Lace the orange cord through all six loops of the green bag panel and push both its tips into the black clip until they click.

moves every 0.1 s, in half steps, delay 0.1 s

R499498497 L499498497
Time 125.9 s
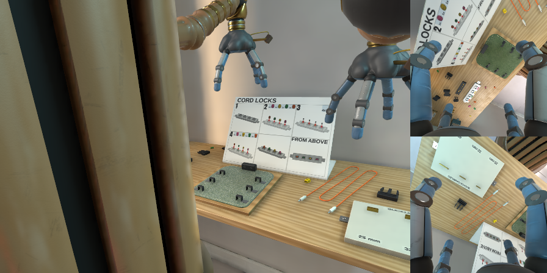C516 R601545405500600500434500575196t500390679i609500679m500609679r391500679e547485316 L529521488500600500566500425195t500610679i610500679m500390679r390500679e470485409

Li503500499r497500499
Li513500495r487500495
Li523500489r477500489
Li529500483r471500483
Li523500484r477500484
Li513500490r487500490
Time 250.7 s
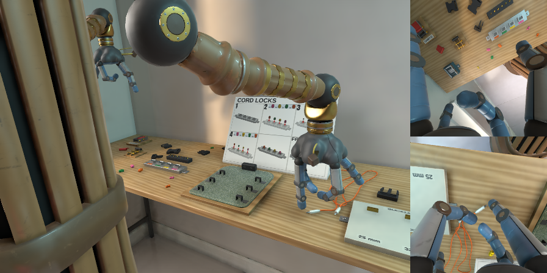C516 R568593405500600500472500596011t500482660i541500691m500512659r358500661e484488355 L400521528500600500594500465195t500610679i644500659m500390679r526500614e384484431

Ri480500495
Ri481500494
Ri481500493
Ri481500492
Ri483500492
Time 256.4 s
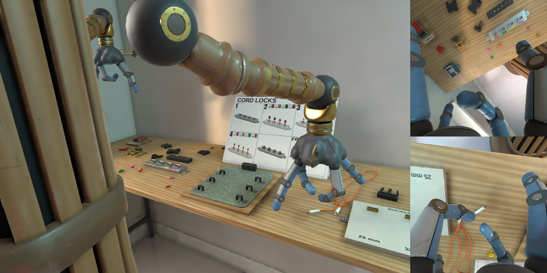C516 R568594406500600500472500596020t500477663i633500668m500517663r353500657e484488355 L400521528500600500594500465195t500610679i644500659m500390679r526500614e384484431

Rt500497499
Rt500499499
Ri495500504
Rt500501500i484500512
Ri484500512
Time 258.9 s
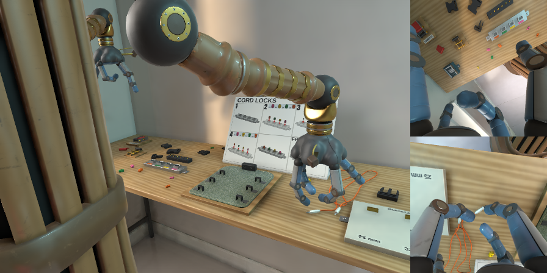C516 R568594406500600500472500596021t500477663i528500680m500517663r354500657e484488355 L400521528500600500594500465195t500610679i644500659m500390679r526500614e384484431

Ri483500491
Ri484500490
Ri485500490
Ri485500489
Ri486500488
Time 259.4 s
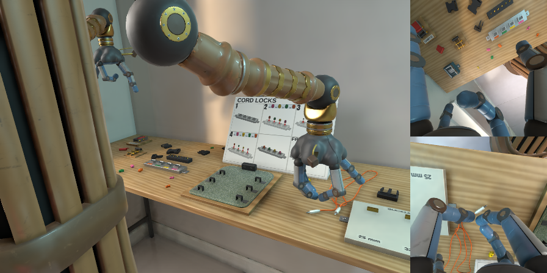C516 R568594406500600500472500596021t500477663i503500666m500517663r354500657e484488355 L400521528500600500594500465195t500610679i644500659m500390679r526500614e384484431

Ri487501488
Ri488501487
Ri488500487
Ri489500486
Ri490500486
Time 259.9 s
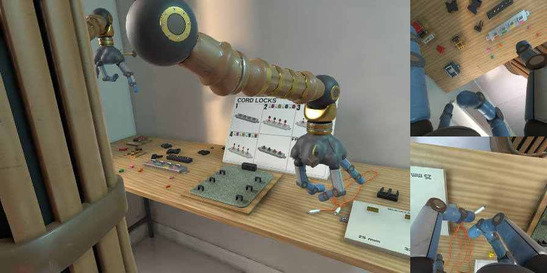C516 R568594406500600500472500596021t500477663i485500649m500517663r354500657e484488355 L400521528500600500594500465195t500610679i644500659m500390679r526500614e384484431

Ri491500486
Ri494500488
Ri497500491
Ri499500493
Ri500500494
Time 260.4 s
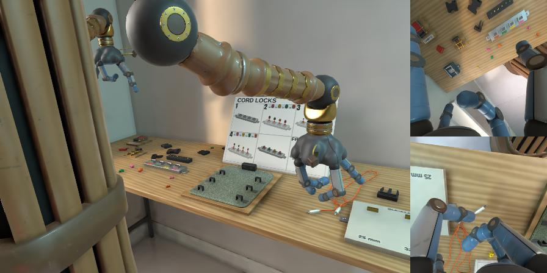C516 R568594406500600500472500596021t500477663i473500628m500517663r354500657e484488355 L400521528500600500594500465195t500610679i644500659m500390679r526500614e384484431

Ri500500494
Ri500500494
Ri500500494
Ri501500494
Ri501500494
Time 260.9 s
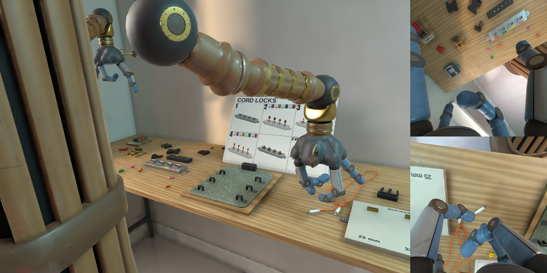C516 R568594406500600500472500596021t500477663i473500619m500517663r354500657e484488355 L400521528500600500594500465195t500610679i644500659m500390679r526500614e384484431

Ri501500495
hold
Ri500500499
hold
hold
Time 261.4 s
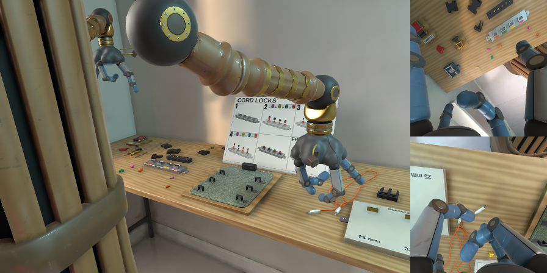C516 R568594406500600500472500596021t500477663i474500613m500517663r354500657e484488355 L400521528500600500594500465195t500610679i644500659m500390679r526500614e384484431

hold
hold
hold
hold
hold
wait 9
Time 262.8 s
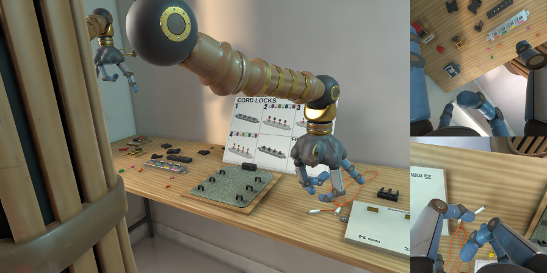C516 R568594406500600500472500596021t500477663i474500613m500517663r354500657e484488355 L400521528500600500594500465195t500610679i644500659m500390679r526500614e384484431

hold
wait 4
Rt500500504
Rt500500507
Rt500500507
Rt500499506
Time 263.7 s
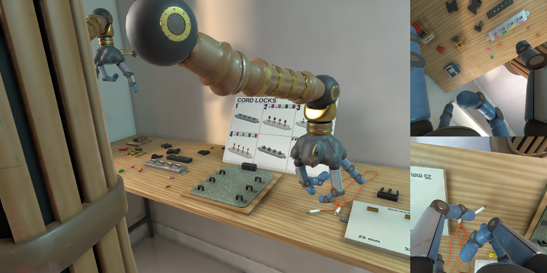C516 R568594406500600500472500596021t500476668i474500613m500517663r354500657e484488355 L400521528500600500594500465195t500610679i644500659m500390679r526500614e384484431

Rt500498505
Rt500497504
hold
Rt500501499
Rt500502498
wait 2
Rt500499501
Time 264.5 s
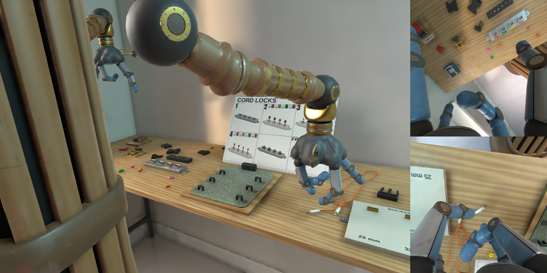C516 R568594406500600500472500596022t500475673i474500613m500517663r354500657e484488355 L400521528500600500594500465195t500610679i644500659m500390679r526500614e384484431

Rt500498502
Rt500497502
hold
Rt500502498
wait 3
Rt500499501
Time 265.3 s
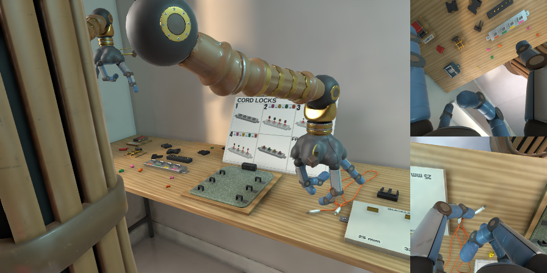C516 R568594406500600500472500596022t500475673i474500613m500517663r354500657e484488355 L400521528500600500594500465195t500610679i644500659m500390679r526500614e384484431

Rt500498502
Rt500504496i514500531m500501500
Rt500502489i577500571m500506500
Rt500496491i657500548m500512500
Rt500491494i656500509m500513500
hold
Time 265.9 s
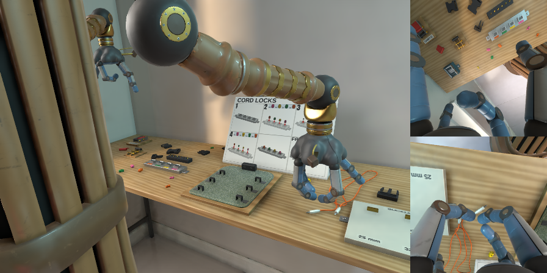C516 R568594406500600500472500596027t500476664i542500683m500522663r354500657e484488355 L400521528500600500594500465195t500610679i644500659m500390679r526500614e384484431

Rt500496499
Rt500500498
Rt500501499
Rt500499500
Rt500499501
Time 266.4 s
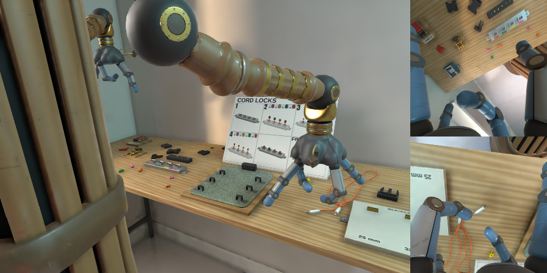C516 R568594406500600500472500596042t500470662i645500658m500531663r354500657e484488355 L400521528500600500594500465195t500610679i644500659m500390679r526500614e384484431

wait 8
Ri499500500
Ri484500512
Ri484500512
Ri483500511
Ri483500510
Ri482500509
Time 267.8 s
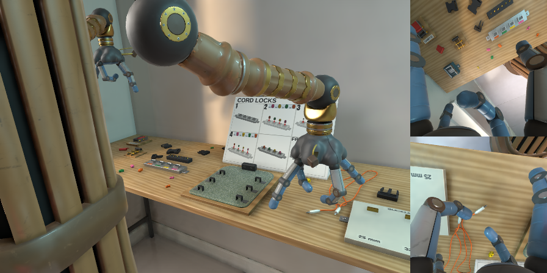C516 R568594406500600500472500596043t500469663i628500670m500531663r354500657e484488355 L400521528500600500594500465195t500610679i644500659m500390679r526500614e384484431

Ri482500508
Ri481500507
Ri481500506
Ri481500505
Ri481500504
